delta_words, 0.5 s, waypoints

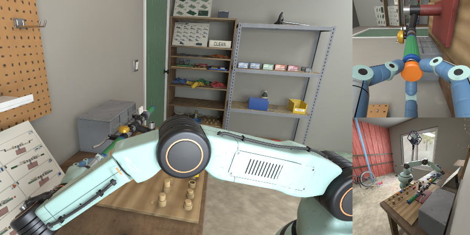R -228 383 619, 19 0 98, -50 86 10, 25, tips 0 -19 146, 18 10 146, -19 11 146. Base. Camera 1410, 2 34 94, 100 -5 0

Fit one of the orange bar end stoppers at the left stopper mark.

R right 1 away 7 close 14t500514494i480490489m521488488 B500500500
